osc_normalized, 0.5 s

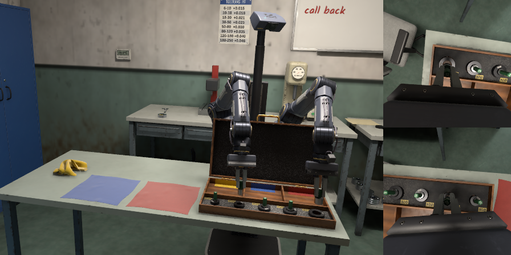R 668 -36 111, 40 7 -91, 18 -98 1, 13. L 660 264 109, 25 1 -97, 6 -100 0, 14. Base. Camera 1864 -18 636, -95 -18 -24, -19 98 3

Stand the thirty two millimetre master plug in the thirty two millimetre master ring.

[0.004, 0.000, -0.190, 0.012, 0.001, -0.014, 0.99, 0.016, -0.008, -0.179, 0.000, 0.000, 0.000, 1.00, 0.000, 0.000, 0.000]
